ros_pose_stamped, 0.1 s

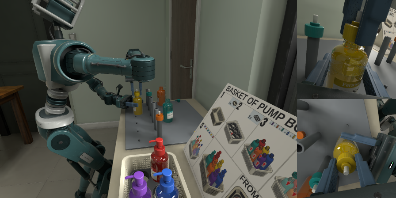R 335 -219 954, 0 0 -100, -85 52 0, 31. L 339 -227 895, 52 -86 0, -86 -52 0, 54. Base. Camera -114 -1010 1241, 52 78 -34, 82 -57 -4
right_pose: {position: {x: 0.3353, y: -0.2191, z: 0.9541}, orientation: {x: 0.490, y: -0.872, z: 0.001, w: 0.000}}
right_gripper: {position: 0.0313}
left_pose: {position: {x: 0.3391, y: -0.2271, z: 0.8949}, orientation: {x: 0.616, y: -0.349, z: 0.615, w: 0.347}}
left_gripper: {position: 0.0536}
base: {forward: 0.0000, left: 0.0000, turn_left: 0.000}

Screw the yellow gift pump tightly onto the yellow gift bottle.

right_pose: {position: {x: 0.3353, y: -0.2191, z: 0.9501}, orientation: {x: 0.490, y: -0.872, z: 0.000, w: 0.000}}
right_gripper: {position: 0.0258}
left_pose: {position: {x: 0.3392, y: -0.2272, z: 0.8950}, orientation: {x: 0.616, y: -0.348, z: 0.615, w: 0.348}}
left_gripper: {position: 0.0439}
